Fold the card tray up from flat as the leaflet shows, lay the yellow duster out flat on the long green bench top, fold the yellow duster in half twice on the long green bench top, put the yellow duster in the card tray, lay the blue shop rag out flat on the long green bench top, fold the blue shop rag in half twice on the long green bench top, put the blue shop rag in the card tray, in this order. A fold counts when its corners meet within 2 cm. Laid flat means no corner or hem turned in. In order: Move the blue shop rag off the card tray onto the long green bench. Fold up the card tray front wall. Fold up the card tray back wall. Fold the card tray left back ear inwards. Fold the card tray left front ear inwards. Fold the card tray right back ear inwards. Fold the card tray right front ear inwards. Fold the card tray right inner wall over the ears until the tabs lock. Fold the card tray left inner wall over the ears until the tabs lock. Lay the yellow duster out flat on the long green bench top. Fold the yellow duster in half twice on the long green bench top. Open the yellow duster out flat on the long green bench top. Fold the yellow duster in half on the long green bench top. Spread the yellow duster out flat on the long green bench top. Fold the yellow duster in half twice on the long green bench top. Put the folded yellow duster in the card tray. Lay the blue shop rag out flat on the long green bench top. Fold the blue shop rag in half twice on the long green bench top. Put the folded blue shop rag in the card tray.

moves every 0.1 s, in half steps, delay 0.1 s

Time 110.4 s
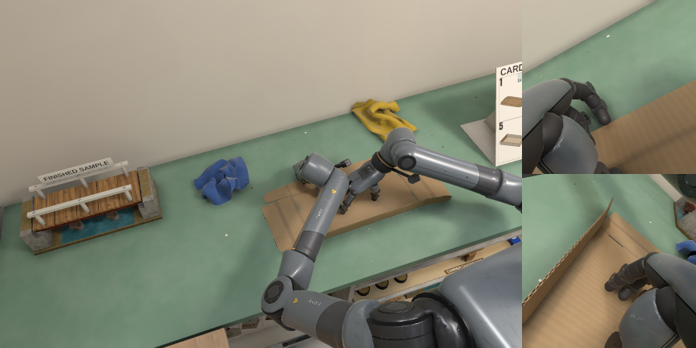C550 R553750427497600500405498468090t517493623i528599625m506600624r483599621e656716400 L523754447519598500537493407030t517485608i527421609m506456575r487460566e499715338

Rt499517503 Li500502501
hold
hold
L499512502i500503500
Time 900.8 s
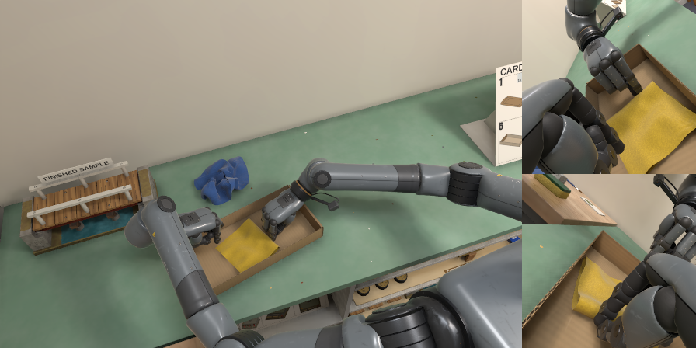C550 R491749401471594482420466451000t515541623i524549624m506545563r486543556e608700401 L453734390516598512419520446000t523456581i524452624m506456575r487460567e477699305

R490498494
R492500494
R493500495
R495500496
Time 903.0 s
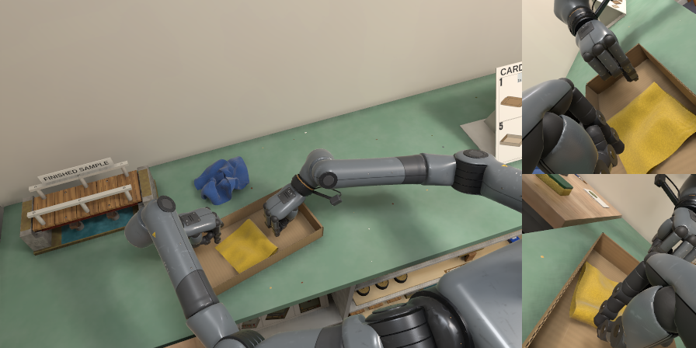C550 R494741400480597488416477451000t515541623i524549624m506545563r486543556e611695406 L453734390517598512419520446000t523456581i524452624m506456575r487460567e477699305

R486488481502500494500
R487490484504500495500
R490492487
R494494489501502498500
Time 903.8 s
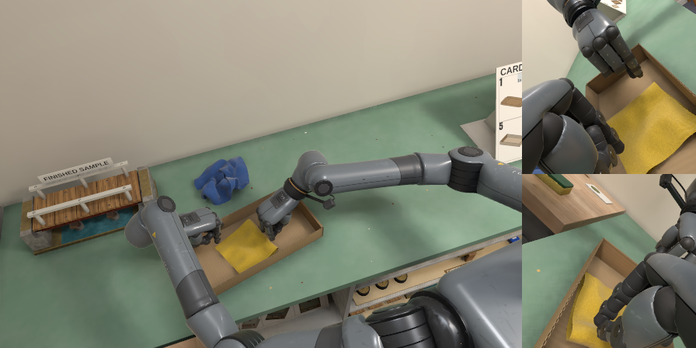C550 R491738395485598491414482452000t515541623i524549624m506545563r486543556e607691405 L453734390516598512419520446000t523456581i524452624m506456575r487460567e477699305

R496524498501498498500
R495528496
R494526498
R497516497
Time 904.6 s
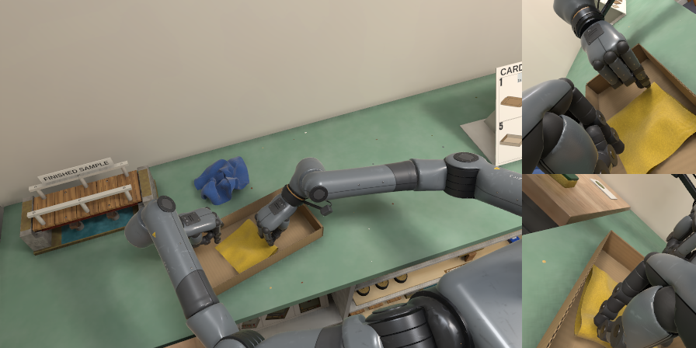C550 R490744395486599491414483451000t515541623i524549624m506545563r486543556e604693403 L453734390516598512419520446000t523456581i524452624m506456575r487460567e477699305

hold
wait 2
R500502500
R500508500
R500510500
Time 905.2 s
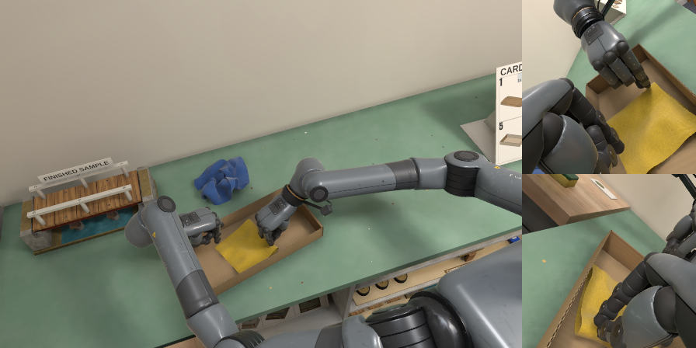C550 R490744395486599491414483451000t515541623i524549624m506545563r486543556e604692403 L453733390516598512419520446000t523456581i524452624m506456575r487460567e477699305

R502510501
R506508502
R507506503
R507504505
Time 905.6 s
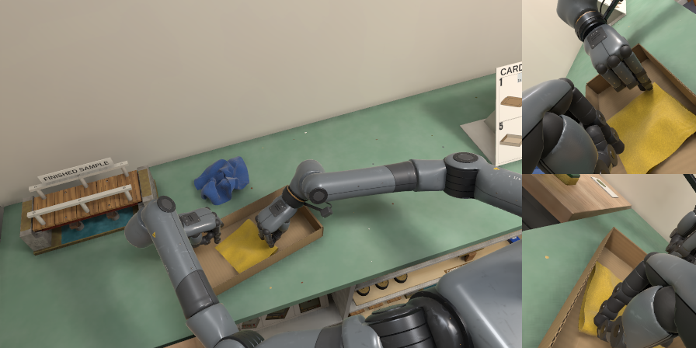C550 R490746395486599491414483451000t515541623i524549624m506545563r486543556e605693403 L453734390517598512419520446000t523456581i524452624m506456575r487460567e477699305

R509502504
R507502503
hold
hold
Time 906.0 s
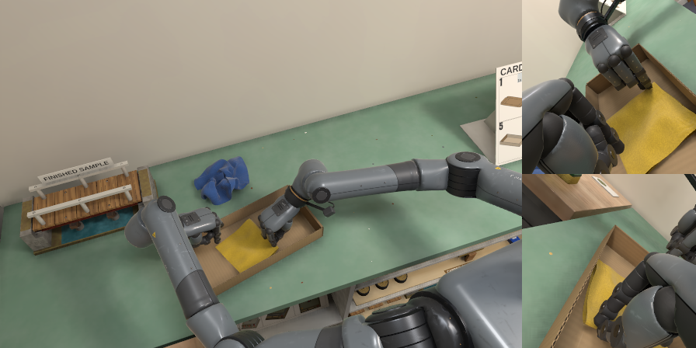C550 R492747396486599491414483451000t515541623i524549624m506545563r486543556e606694404 L453734390517598512419520446000t523456581i524452624m506456575r487460567e477699305

hold
hold
R500488500
R499478502499500502500
R498470510497498507500
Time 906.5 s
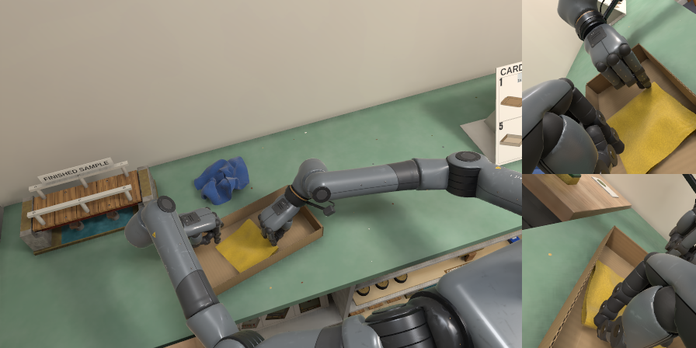C550 R491746396485598491414483451000t515541623i524549624m506545563r486543556e606694404 L453734390517598512419520446000t523456581i524452624m506456575r487460567e477699305

R498466516495496513500
R496470524490494518500
R496478526487492521500
R495486522489494517500
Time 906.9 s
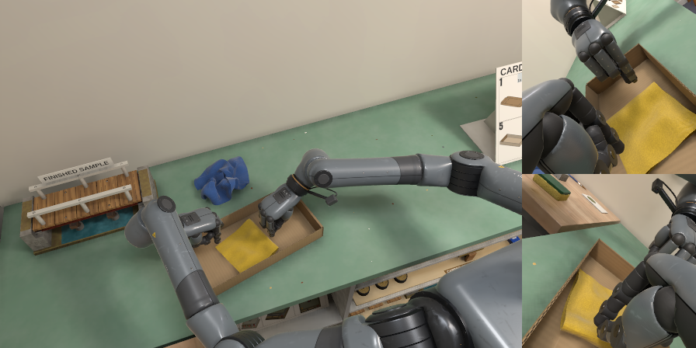C550 R490739400476596485418471450000t515541623i524549624m506545563r486543556e608694405 L453734390516598512419520446000t523456581i524452624m506456575r487460567e477699305

R496490516493496512500
R498492510497498507500
hold
hold
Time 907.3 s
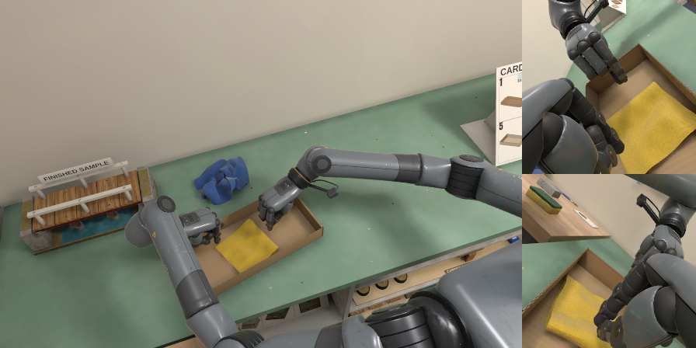C550 R489737402468593480423462449000t515541623i524549624m506545563r486543556e608696404 L453734390517598512419520446000t523456581i524452624m506456575r487460567e477699305

hold
R509484504 L500500500501500498500
R518462508 L498500499504500495500
R531440513501502498500e537476531 L498500499506500492500
R543432516501506498500 L498500499506502490500
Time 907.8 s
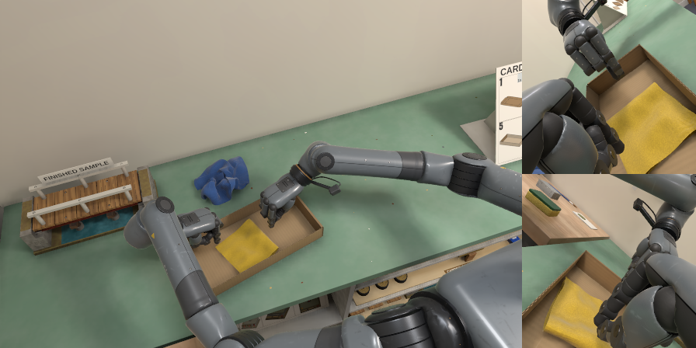C550 R491733403468593480422463449000t515541623i524549624m506545563r486543556e610695405 L452734390518598513419522446000t523456581i524452624m506456575r487460567e477699305

R552444520501514498500 L498500499506502490500
R555464523499522497500 L498500499506500490500
R554480522499524497500 L496500498506500490500
R551488519500526496500 L496500498509500489500
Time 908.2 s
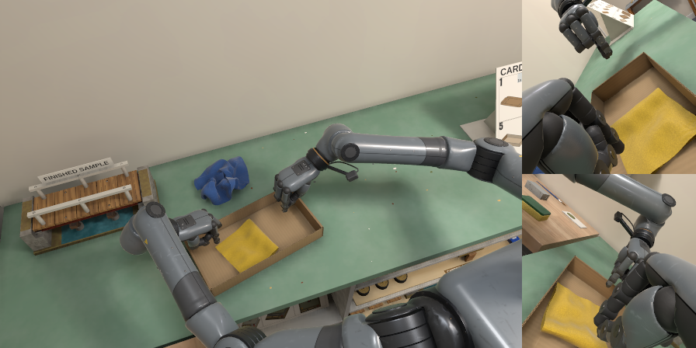C550 R502722408468593484417464457000t515541623i524549624m506545563r486543556e624691413 L452734390526595517421531448000t523456581i524452624m506456575r487460567e478700307

R549492518500526496500e565488516 L497500501509502489500
R549492518500526496500 L497502501506502490500
R549492518500526496500 L496502500506500490500
R549492518499528497500 L496500498506500490500
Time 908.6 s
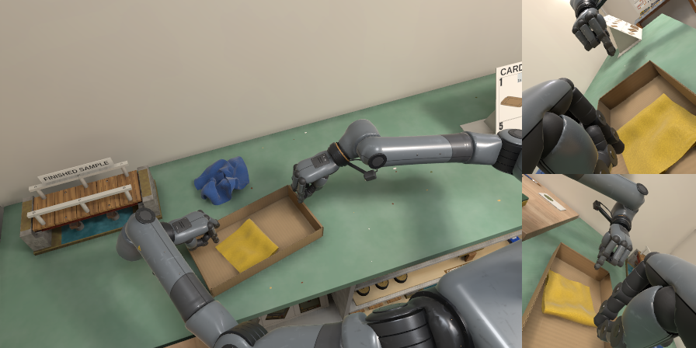C550 R513719412468594490409467474000t515541623i524549624m506545563r486543556e638690417 L452734390534591523423541451000t523456581i524452624m506456575r487460567e478701310

R549492518499528497500 L498500499506500490500
R549492518500526496500 L498502499506502490500
R548490520500526496500 L496502498506502490500
R549492523500528496500 L496500500506500490500
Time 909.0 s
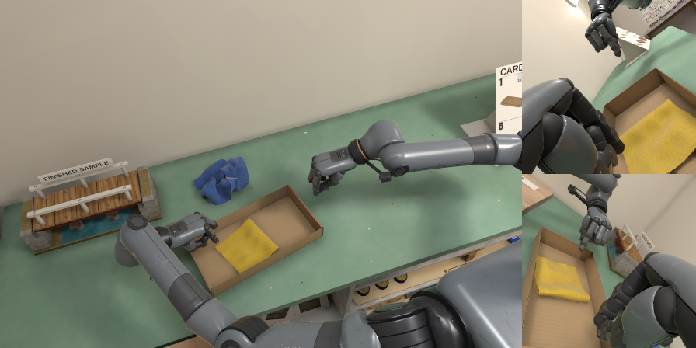C550 R523718416469595497405469494000t515541623i524549624m506545563r486543556e650690416 L451734390541587527427549453000t523456581i524452624m506456575r487460567e478701312

R551494523500528496500 L496500498506500490500
R552492521500526496500 L498502499506500490500
R550490521502526496500 L498502499506502490500
R546492519502526496500 L496502500506502490500
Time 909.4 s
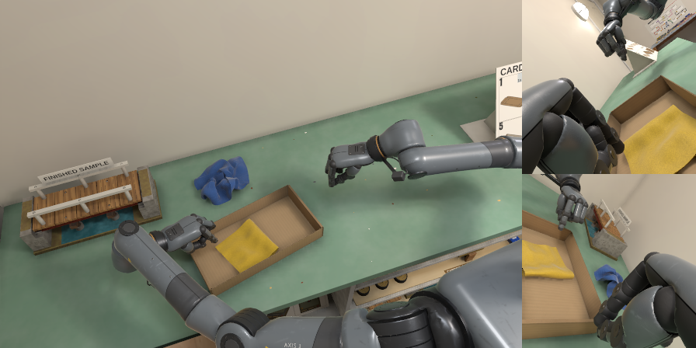C550 R535716421471596502405471514000t515541623i524549624m506545563r486543556e660692414 L451734390548582531431557456000t523456581i524452624m506456575r487460567e479700316

R542494518500524496500 L496500500506500490500
R538494518500522496500e528492494 L498500499506500492500
R531496513500518496500 L500502500505500493500
R523496507501512498500 L500500500504500495500
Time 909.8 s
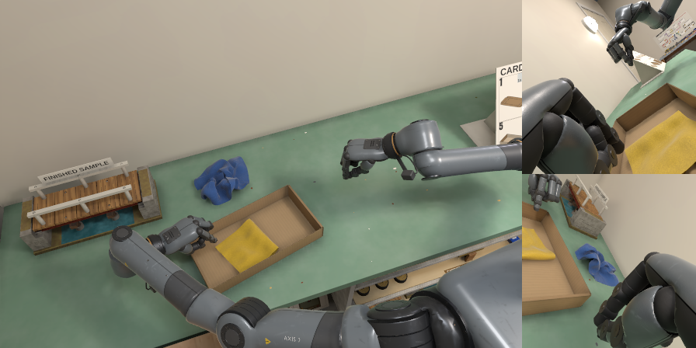C550 R544714426475597507409474531000t515541623i524549624m506545563r486543556e667692412 L450734390554577534435564459000t523456581i524452624m506456575r487460567e479698320

R511498505
hold
hold
hold
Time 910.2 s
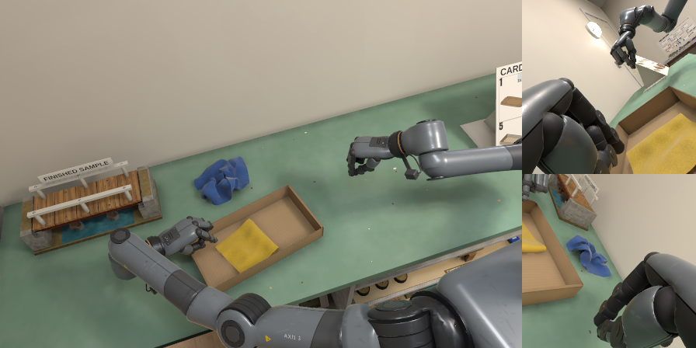C550 R547714427476597509410474536000t515541623i524549624m506545563r486543556e669691412 L450734390556575536436566461000t523456581i524452624m506456575r487460567e479698322

L501488507498498506500
L504474517495494511500
L508458523494490519500
L510448528493486523500
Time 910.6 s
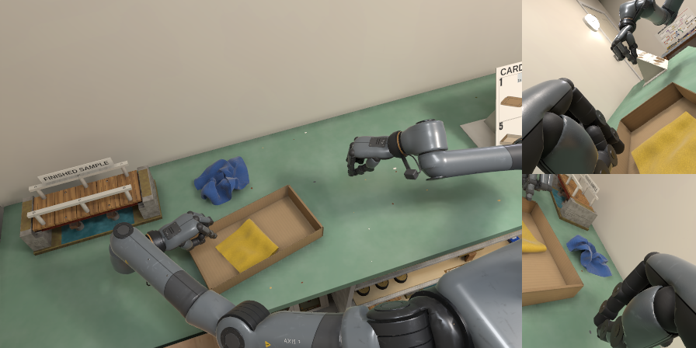C550 R547714427476597509410474535000t515541623i524549624m506545563r486543556e669691412 L450731393550579535434562457000t523456581i524452624m506456575r487460567e479699318

L512446533493484523500e492496458
L513454538495484522500
L511468546495482522500
L512480555496480520500
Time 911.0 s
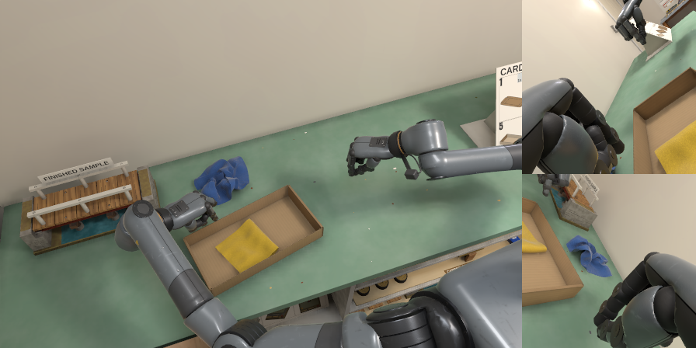C550 R547714427476597509410474535000t515541623i524549624m506545563r486543556e669691412 L452721400532588536430547446000t523456581i524452624m506456575r487460567e478699310

L514490560498478521500
L515496563499478519500
L515500563500478520500
L514500564500478520500
